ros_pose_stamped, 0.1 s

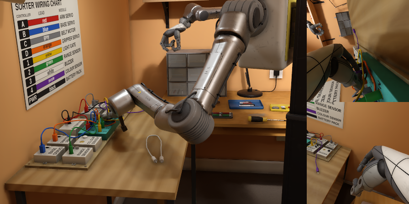R 601 -247 243, -12 32 -94, 94 34 0, 10, tips 17 32 122, 18 69 123, 7 47 80, -11 44 71. L 601 290 60, 88 -6 -47, 5 100 -2, 0, tips 18 -40 122, 19 -61 123, 7 -47 76, -11 -43 68. Base. Camera -345 1419 545, 52 -81 -28, -85 -53 -4
right_pose: {position: {x: 0.6015, y: -0.2471, z: 0.2426}, orientation: {x: -0.567, y: -0.805, z: -0.099, w: 0.144}}
right_gripper: {position: 0.0097}
right_thumb: {thumb_x: 0.0166, thumb_y: 0.0320, thumb_z: 0.1224}
right_index: {index_x: 0.0180, index_y: 0.0692, index_z: 0.1233}
right_middle: {middle_x: 0.0068, middle_y: 0.0466, middle_z: 0.0795}
right_ring: {ring_x: -0.0109, ring_y: 0.0435, ring_z: 0.0714}
left_pose: {position: {x: 0.6010, y: 0.2904, z: 0.0599}, orientation: {x: 0.015, y: 0.858, z: -0.023, w: 0.512}}
left_gripper: {position: 0.0000}
left_thumb: {thumb_x: 0.0180, thumb_y: -0.0399, thumb_z: 0.1216}
left_index: {index_x: 0.0193, index_y: -0.0615, index_z: 0.1231}
left_middle: {middle_x: 0.0072, middle_y: -0.0472, middle_z: 0.0764}
left_ring: {ring_x: -0.0109, ring_y: -0.0432, ring_z: 0.0681}
base: {forward: 0.0000, left: 0.0000, turn_left: 0.000}

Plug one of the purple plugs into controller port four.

right_pose: {position: {x: 0.6012, y: -0.2475, z: 0.2426}, orientation: {x: -0.567, y: -0.805, z: -0.099, w: 0.144}}
right_thumb: {thumb_x: 0.0164, thumb_y: 0.0318, thumb_z: 0.1225}
right_index: {index_x: 0.0178, index_y: 0.0692, index_z: 0.1232}
right_middle: {middle_x: 0.0068, middle_y: 0.0466, middle_z: 0.0797}
right_ring: {ring_x: -0.0109, ring_y: 0.0435, ring_z: 0.0715}
left_pose: {position: {x: 0.6003, y: 0.2901, z: 0.0493}, orientation: {x: 0.015, y: 0.859, z: -0.023, w: 0.511}}
left_thumb: {thumb_x: 0.0215, thumb_y: -0.0695, thumb_z: 0.1062}
left_index: {index_x: 0.0249, index_y: -0.0341, index_z: 0.1044}
left_middle: {middle_x: 0.0072, middle_y: -0.0472, middle_z: 0.0740}
left_ring: {ring_x: -0.0110, ring_y: -0.0432, ring_z: 0.0659}
base: {forward: 0.0000, left: -0.0001, turn_left: 0.000}
